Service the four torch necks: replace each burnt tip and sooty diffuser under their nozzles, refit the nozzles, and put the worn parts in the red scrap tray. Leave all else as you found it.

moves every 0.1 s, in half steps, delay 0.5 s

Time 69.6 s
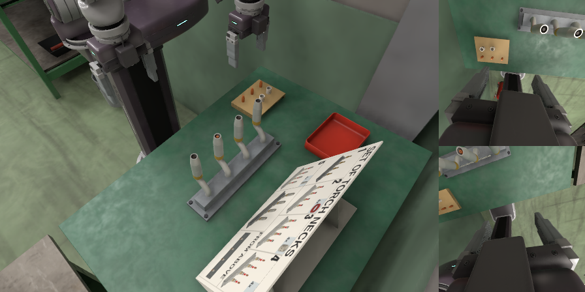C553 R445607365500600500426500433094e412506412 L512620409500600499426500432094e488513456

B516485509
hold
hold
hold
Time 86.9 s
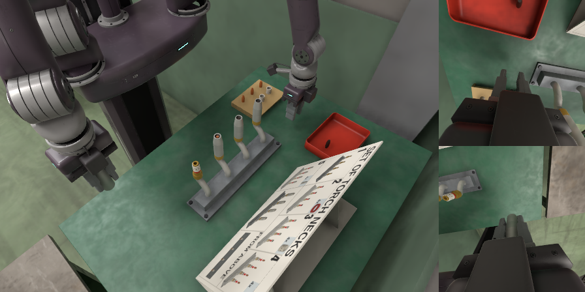C553 R434624319500600500432500427024e418512360 L546665400501600499432500427024e522546419

L418500565
L430504556
L446510543
L470518527
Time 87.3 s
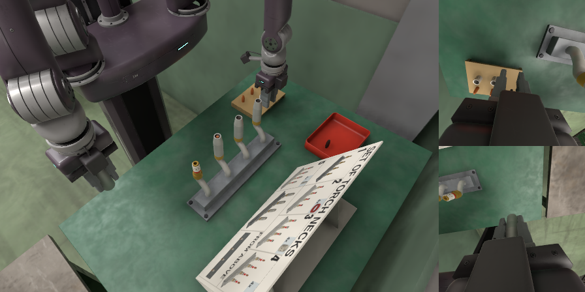C553 R434624319500600500432500427024e418512360 L528665414500600499432499427024e518539422

L487520512
L497512503
hold
hold
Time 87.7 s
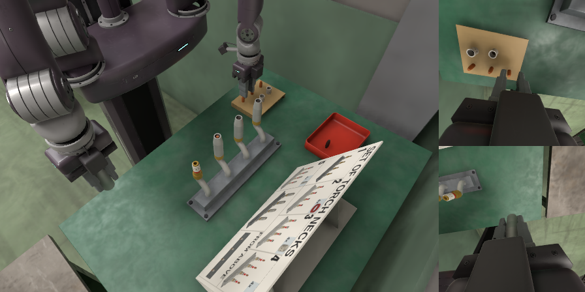C553 R433624319500600500432500427024e418512360 L511666427500600499432499427024e503540434

hold
L503510503
L510522504
L509532505
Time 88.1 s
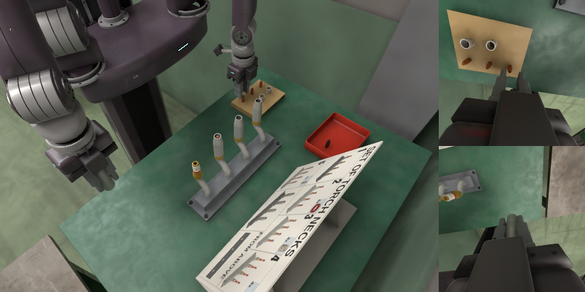C553 R434624319500600500432500427024e418512360 L510669428500600499432499427024e502542435

L503534503
L498526501
L498516501
hold
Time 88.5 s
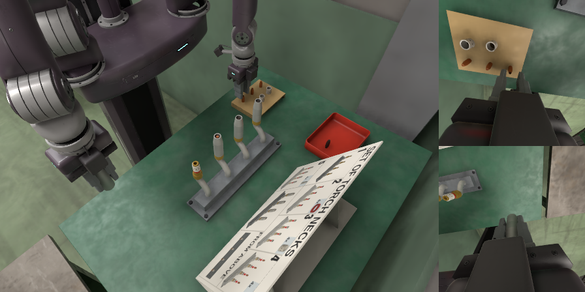C553 R433624319500600500432500427024e418512360 L510670428500600499432499427024e502543435

L499502503
hold
hold
hold
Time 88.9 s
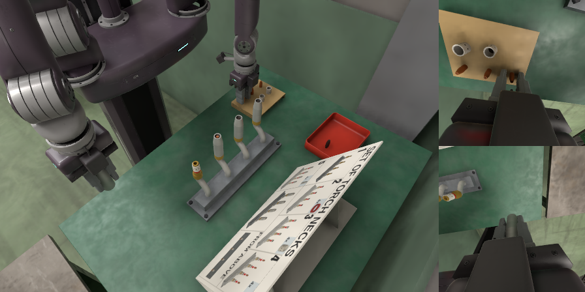C553 R434624319500600500432500427024e418512360 L511677428499600499432499427024e503551435

L500498500500500500482
hold
hold
L499500503
hold
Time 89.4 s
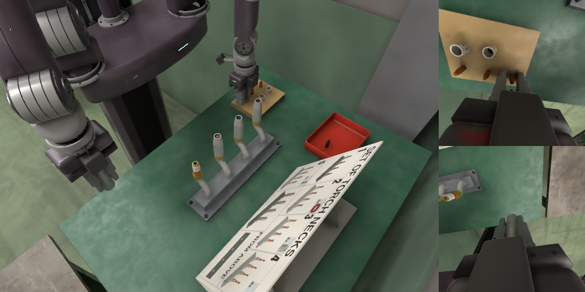C553 R434624319500600500432500427024e418512360 L511677429500600499432499427024e503551435

hold
L499494503
L499484503
L498464501
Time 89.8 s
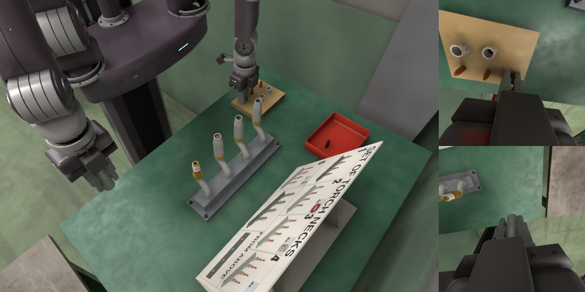C553 R434624319500600500432500427024e418512360 L511677429500600499432499427009e503551435

L499446496
L491424484
L483410464
L476416439
L470428424
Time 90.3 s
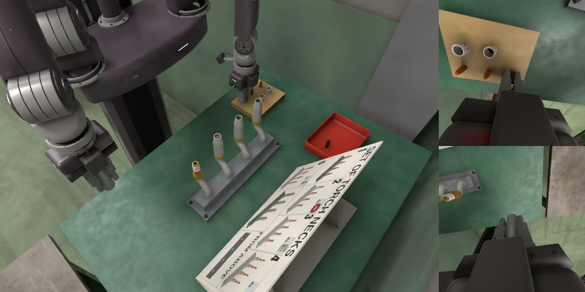C553 R434624319500600500432500427024e418512360 L511676429500600499432499427009e503550435

L471444428501500502500
L475452437
L478458444
L472452436
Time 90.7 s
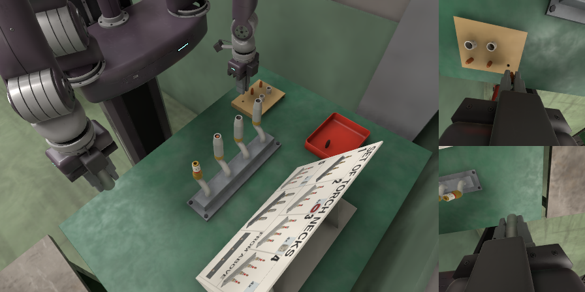C553 R434624319500600500432500427024e418512360 L509659423500600499432500427009e501531428

L469440422
L468432414
L463434412
L460438406
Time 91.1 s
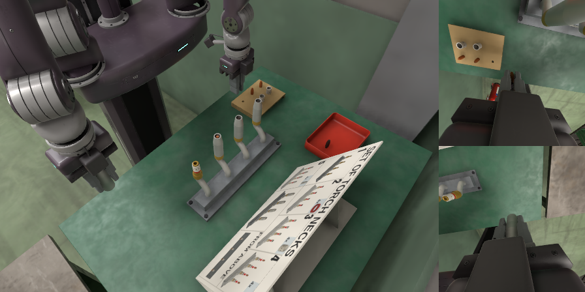C553 R434624319500600500432500427024e418512360 L504649410500600500432500426009e499522418

L461446403
L461458402
L457468397500500500500
L454480396
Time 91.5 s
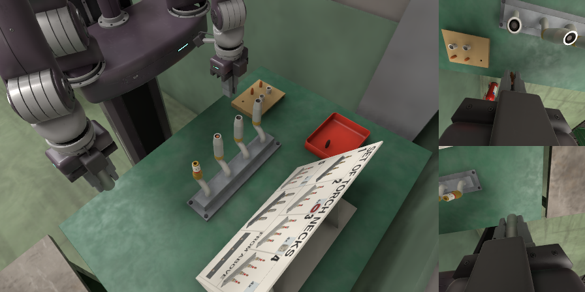C553 R433624319500600500432500427024e418512360 L498637395500600500432500426009e488515418

L454490396
L457500399
L461510408
L468528426
